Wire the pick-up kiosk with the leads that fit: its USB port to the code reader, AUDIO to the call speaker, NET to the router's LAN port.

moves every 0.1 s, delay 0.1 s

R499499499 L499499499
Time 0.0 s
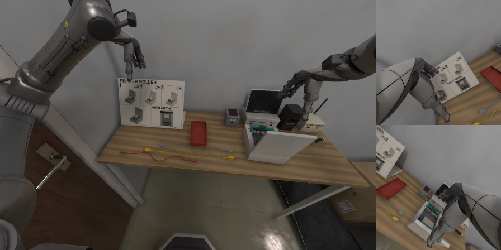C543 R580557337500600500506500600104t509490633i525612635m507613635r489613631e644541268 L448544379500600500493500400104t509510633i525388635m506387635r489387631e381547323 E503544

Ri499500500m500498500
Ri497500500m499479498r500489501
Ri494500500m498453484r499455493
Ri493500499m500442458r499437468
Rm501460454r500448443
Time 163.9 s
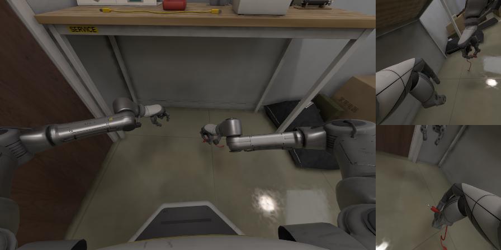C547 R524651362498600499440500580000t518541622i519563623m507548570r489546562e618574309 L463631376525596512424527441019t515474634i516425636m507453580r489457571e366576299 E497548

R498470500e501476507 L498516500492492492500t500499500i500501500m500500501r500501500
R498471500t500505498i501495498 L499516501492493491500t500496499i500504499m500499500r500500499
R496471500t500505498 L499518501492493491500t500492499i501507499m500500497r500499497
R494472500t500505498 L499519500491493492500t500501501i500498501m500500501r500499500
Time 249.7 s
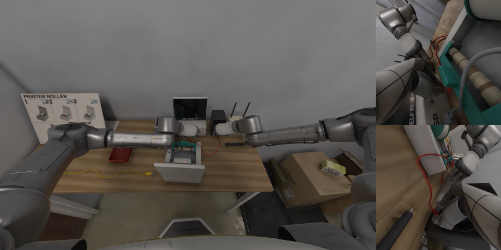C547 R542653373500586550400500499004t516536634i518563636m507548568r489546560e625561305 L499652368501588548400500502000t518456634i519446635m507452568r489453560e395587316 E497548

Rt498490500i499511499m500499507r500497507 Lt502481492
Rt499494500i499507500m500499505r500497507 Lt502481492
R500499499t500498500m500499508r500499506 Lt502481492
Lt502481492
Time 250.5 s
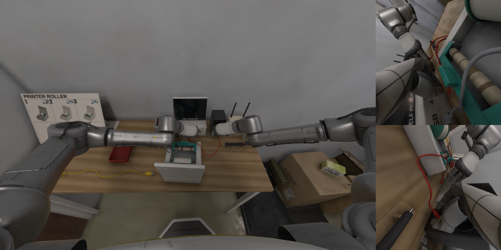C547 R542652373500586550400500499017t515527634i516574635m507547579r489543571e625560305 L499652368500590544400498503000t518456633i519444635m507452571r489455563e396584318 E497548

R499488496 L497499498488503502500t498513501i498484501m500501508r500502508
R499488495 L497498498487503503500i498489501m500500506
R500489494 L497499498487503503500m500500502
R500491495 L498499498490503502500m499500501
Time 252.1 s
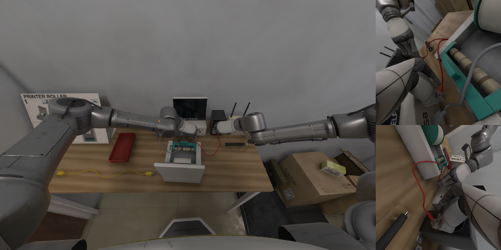C547 R542646371500586550400500499017t515527634i516574635m507546580r489543571e627555304 L498657367497598521400495506012t515469634i516430636m506453580r489457572e403569326 E497548

hold
L499500499
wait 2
L500498498t500498500i500503500
Lt501495500i501506500
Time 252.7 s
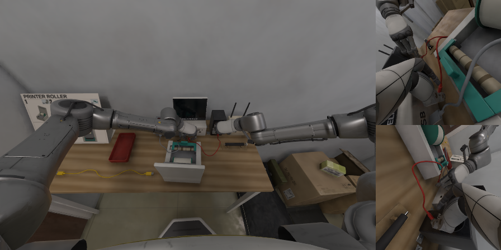C547 R542646371500586550400500499017t515527634i516574635m507546580r489543571e627555304 L497657367496598520400495504012t515469634i516430636m506453580r489457572e403570326 E497548

Lt501495500i501506500
Lt501495500i501506500
Lt500496500i500506500
Lt500496500i500506500
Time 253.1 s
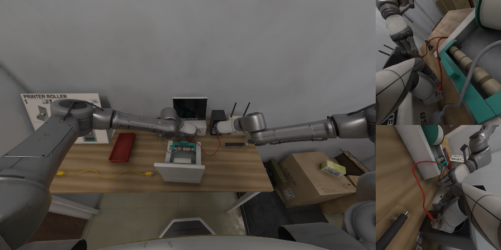C547 R542646371500586550400500499017t515527634i516574635m507546580r489543571e627555304 L498657367496598520400495504002t516464634i517437636m506453580r489457572e403570326 E497548

Lt500499500i500503499
Lt501491497i502510496m500500499r500500498
Lt502481493i504518492m501500497r500500497
Lt502475490i504523489r500500497
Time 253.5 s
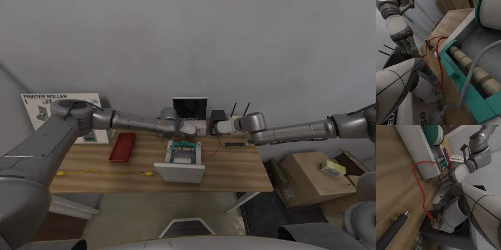C547 R542646371500586550400500499017t515527634i516574635m507546580r489543571e627555304 L498657367496598520400495504000t516463634i518440636m506453579r489457570e403570326 E497548

Lt502476491m500500497r500500497
Lt503477491i502523490m500500497r500500497
Lt503477491m500500497r500500497
Lt503476491m500500497r500500497
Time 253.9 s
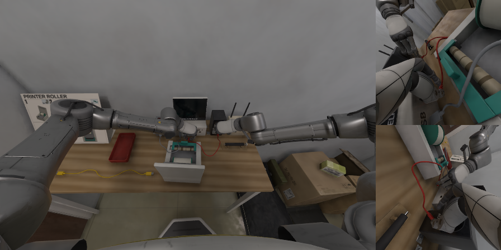C547 R542646371500586550400500499017t515527634i516574635m507546580r489543571e627555304 L498657367496598520400495504000t517462634i517441635m507453575r489457566e403570326 E497548

Lt503476491m500500497r500499497
Lt503476490m500500497r500499497
L500500497498500499500t503476490m500500497r500499497
L499501497496499498500t503476490m500500497r500499498
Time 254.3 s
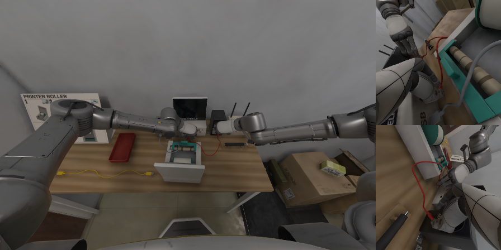C547 R542646371500586550400500499017t515527634i516574635m507546580r489543571e627555304 L498657367496598520400495504000t517461634i517441636m507453571r489456563e403570326 E497548

L499502497495499498500t503477490m500499498e505494504
L499502497494499498500t503477491i505523489m500499498r500498499
L499502497494499498500t502477491
L499502497495499498500t502477491m500499499
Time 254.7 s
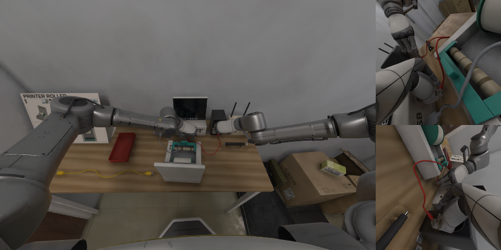C547 R542645371500586550400500499017t515527634i516574635m507546580r489543571e627555304 L498658366499599512400499503000t517461634i517441636m507452569r489454561e404567327 E497548

Lt502477491
L499500497t502477491
L499498497503499500500t502477491
L500496497506499500500t502477491
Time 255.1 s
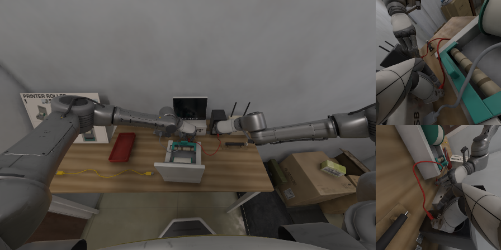C547 R542645371500586550400500499017t515527634i516574635m507546580r489543571e627555304 L498658366500600510400500502000t517461634i517441635m507451568r489453560e404568327 E497548

L501494496508499500500t502477491
L501493496509499500500t502477491
L501493497510499499500t502477491
L501493498511500499500t502477491
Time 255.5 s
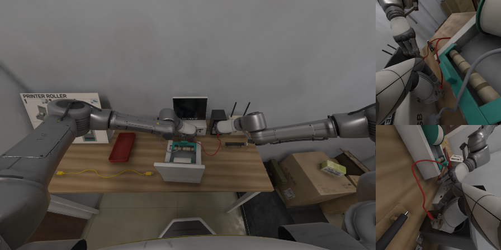C547 R542645371499586550400500499017t515527634i516574635m507546580r489543571e627555304 L498656365500598521400499501000t517461634i517441635m507451568r489453560e399573324 E497548

L501493498511500500500t502477491
L502493499511500500500t502477491
L502494500511500500500t502477491
L501495501510500500500t502477491
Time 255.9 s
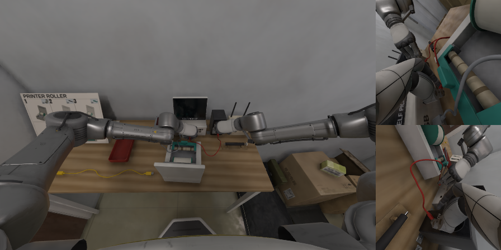C547 R542645371499586550400500499017t515527634i516574635m507546580r489543571e627555304 L499653366500593536400500501000t517461634i517441635m507451568r489453560e396581319 E497548

L501496500508500499500t502477491
L501498499506500499500t502477491
Lt502477491
Lt502477491
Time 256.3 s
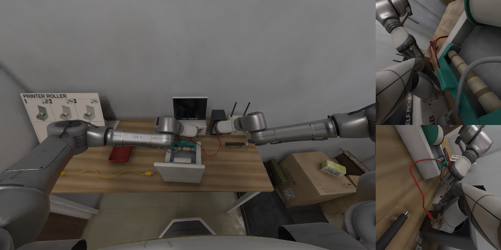C547 R542645371500586550400500499017t515527634i516574635m507546580r489543571e627555304 L500652366500589545400500500000t517461634i517441635m507451568r489453560e395586317 E497548

L499499499t502477491
Lt502477491
Lt502477491
L499498499501500500500t502477491
L499497501502500500500t502477491
L498496502503500500500t502477491
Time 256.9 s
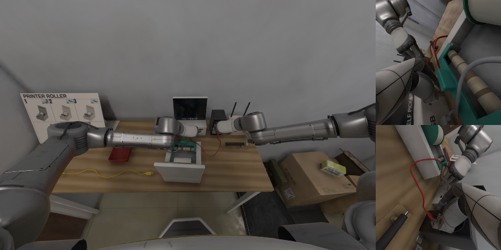C547 R542645371500586550400500499017t515527634i516574635m507546580r489543571e627555304 L500652367500588547400500500000t517461634i517441635m507451568r489453560e395586317 E497548

L498496501504500500500t502477491
L499497500503500500500t502477491
Lt502477491
Lt502477491
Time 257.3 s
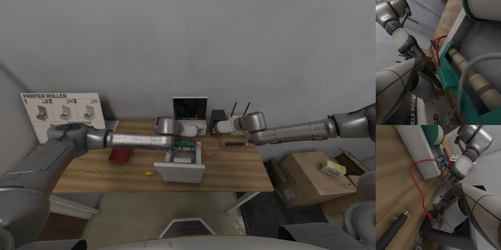C547 R542645371500586550400500499017t515527634i516574635m507546580r489543571e627555304 L500651368500587550400500500000t517461634i517441635m507451568r489453560e395587316 E497548

Lt502477491
Lt501477491
L498498500t501477491
L498498502t501477491
L498498503t501477491
L499499503t501477491
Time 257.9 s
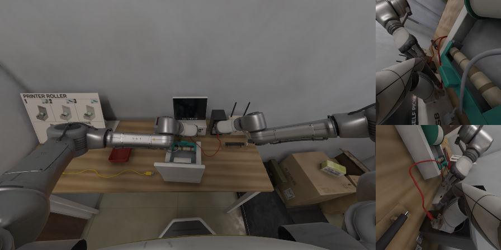C547 R542645371500586550400500499017t515527634i516574635m507546580r489543571e627555304 L500650369501587550400500501000t517461634i517441635m507451568r489453560e395586316 E497548

Lt501477491
Lt501477491
Lt501477491
Lt501477491
Lt501477491
L498500500t501477491
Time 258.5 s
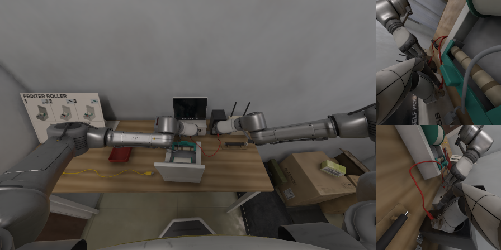C547 R542645371500586550400500499017t515527634i516574635m507546580r489543571e627555304 L500650369501587550400500501000t517461634i517441635m507451568r489453560e395586317 E497548

L498501501t501477491
L498502501t501477491
L498502502t501477491
Lt501477491
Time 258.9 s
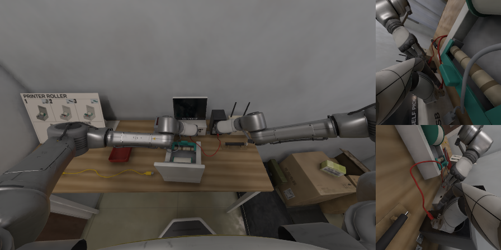C547 R542645371500586550400500499017t515527634i516574635m507546580r489543571e627555304 L500651370501587550400500501000t517461634i517441635m507451568r489453560e395586317 E497548

Lt501477491
Lt501477491
Lt501477491
Lt501477491
L498501501t501477491
L498502502t501477491
L499502502t501477491
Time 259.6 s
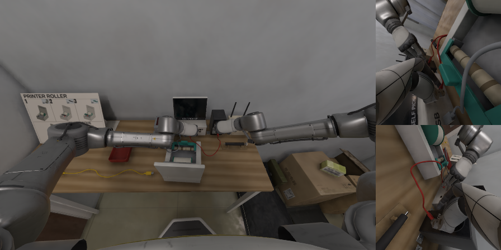C547 R542645371500586550400500499017t515527634i516574635m507546580r489543571e627555304 L500651370501587550400500501000t517461634i517441635m507451568r489453560e395587317 E497548

L499503501t501477491
L498503501t501477491
L498503502t501477491
Lt501477491
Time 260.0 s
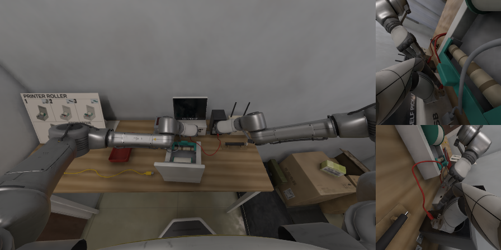C547 R542645371500586550400500499017t515527634i516574635m507546580r489543571e627555304 L500652370501587550400500501000t517461634i517441635m507451568r489453560e396587316 E497548

Lt501477491
Lt501477491
Lt501477491
Lt501477491
L498501501t501477491
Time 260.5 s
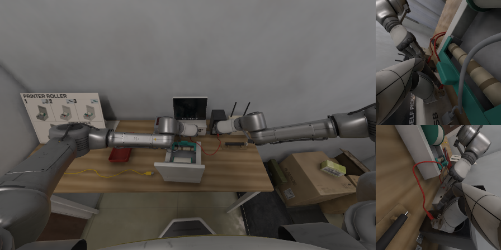C547 R542645371500586550400500499017t515527634i516574635m507546580r489543571e627555304 L500652370501586550400500501000t517461634i517441635m507451568r489453560e396587316 E497548

L498501502t501477491
L499500503t500477491
L499500504t500477491
L498501505t500477491
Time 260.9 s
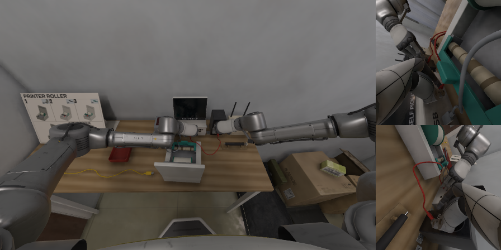C547 R542645371500586550400500499017t515527634i516574635m507546580r489543571e627555304 L500652371501587550400500501000t517461634i517441635m507451568r489453560e396587317 E497548

L498501505t500477491
L498501506t500477491
L498501507t500477491
Lt500477491
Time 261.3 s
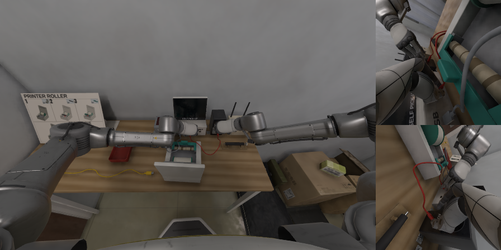C547 R542645371500586550400500499017t515527634i516574635m507546580r489543571e627555305 L500653373501587550400500501000t517461634i517441635m507451568r489453560e396587318 E497548

Lt500477491
L498500503t500477491
Lt500477491
Lt500477491
L498500504t500477491
L498500505t500477491
Lt500477491
Lt500477491
Lt500477491
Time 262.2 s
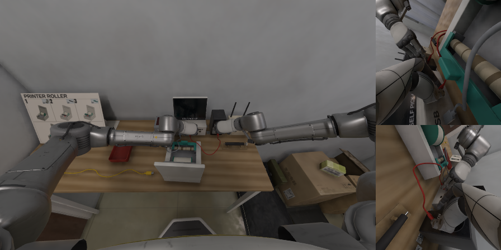C547 R542645371500586550400500499017t515527634i516574635m507546580r489543571e627555305 L500653373501587550400500501000t517461634i517441635m507451568r489453560e397586318 E497548

Lt500477491
Lt500477491
L498501504t500477491
L498501501t500477491
L498500499t500477491
L497501497t500477491
Lt500477491
Lt500477491
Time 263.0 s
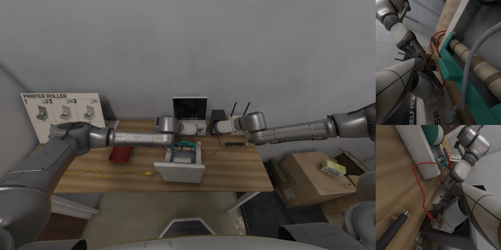C547 R542645371500586550400500499017t515527634i516574635m507546580r489543571e627555304 L499653372501586550400500501000t517461634i517440635m507451568r489453560e396587317 E497548

Lt500477491
Lt500477491
Lt500479492i504521491
Lt500490497i502510497
L498500499t500501500i500499500
hold
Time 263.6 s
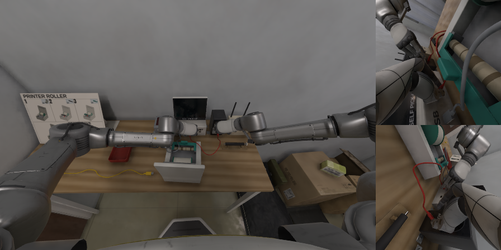C547 R542645371500586550400500499017t515527634i516574635m507546580r489543571e627555304 L499653372501586550400500501000t517462634i518439636m507451568r489453560e396587317 E497548

Lt500501500
Lt500501500i500500499
Lt500502500i500499500
Lt499505500i499494499m500500502r500501502
Lt499508500i499489499m500499504r500502505
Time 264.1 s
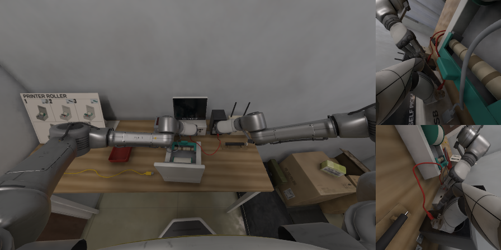C547 R542645371500586550400500499017t515527634i516574635m507546580r489543571e627555304 L499653372500587550400500500005t516465634i517436635m507451568r489454561e396587317 E497548

Lt499509500i499489500m500501505r500503507
Lm500502508r500502507
Lr500501505
Lm500501505r500500503
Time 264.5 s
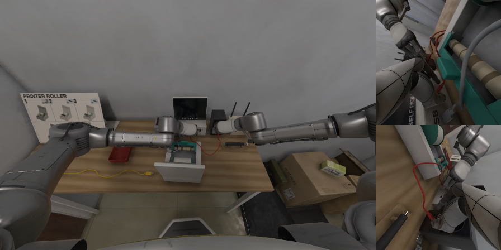C547 R542645371500586550400500499017t515527634i516574635m507546580r489543571e627555304 L499653372500587550400500500018t515473634i516425635m507453577r489457569e396587317 E497548

Lr500500502
Li500501500m499500502
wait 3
R499489497 L499488495
R499477495 L499476492499499500500
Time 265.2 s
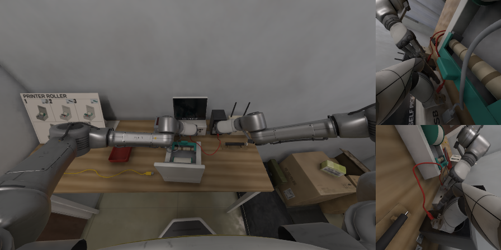C547 R542645370500586550400500499017t515527634i516574635m507546580r489543571e627553304 L499653372500587550400500500019t515474634i516425636m506454579r489457571e395586317 E497548

R498467494500504500500 L497462495496496500500e496469511
R496462494499509500500 L496455501492493500500
R495461496499513500500e501475499 L493455504488491499500
R493462498499515500500 L490462503488489499500
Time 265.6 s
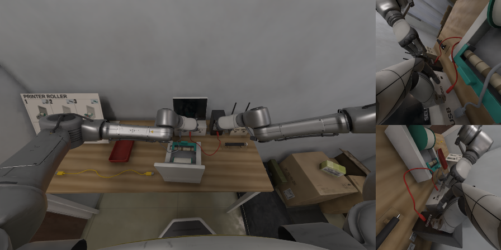C547 R542632369504587549400500508017t515527634i516574635m507546580r489543571e629544302 L498637371497590543400500493019t515474634i516425636m506454579r489457571e393572322 E497548

R492466498499516501500 L486472502492487500500
R492470498499516501500 L484482500498485500500
R492474499499516500500 L481487498502483500500
R492477500500516500500 L478489498503482501500
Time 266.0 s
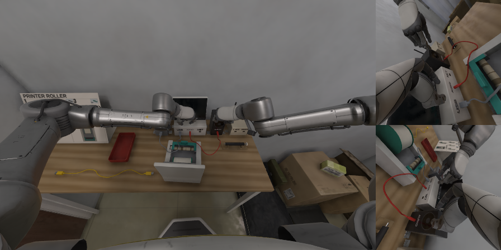C547 R540618368514588546405499531017t515527634i516574635m507546580r489543571e628538302 L492626371490594534404500473019t515474634i516425636m506454579r489457571e389568320 E497548

R491479501500516501500 L475490499502483501500
R490481501499516501500 L474491499502483501500
R488482501499516500500 L472493498503483502500
R487484502500516500500 L470494498503483502500e489501491
